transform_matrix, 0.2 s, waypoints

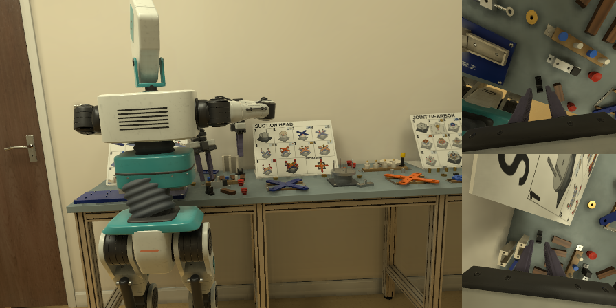R 572 -312 115, 0 0 -100, -98 -18 0, 28. L 259 -161 71, -21 -15 -97, 57 -82 0, 36. Base. Camera -1157 -321 434, 98 3 -18, 2 -100 -5
right matrix: 0.182 -0.983 0.001 0.572 -0.983 -0.182 0.000 -0.312 0.000 -0.001 -1.000 0.115; gripper: 0.028
left matrix: 0.794 0.570 -0.210 0.259 0.550 -0.822 -0.148 -0.161 -0.257 0.002 -0.966 0.071; gripper: 0.036
base: 0.000 0.000 0.000

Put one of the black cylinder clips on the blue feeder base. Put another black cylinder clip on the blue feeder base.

right matrix: 0.173 -0.985 0.001 0.570 -0.985 -0.173 0.000 -0.310 0.000 -0.001 -1.000 0.093
left matrix: 0.797 0.566 -0.211 0.257 0.547 -0.824 -0.147 -0.164 -0.257 0.002 -0.966 0.059
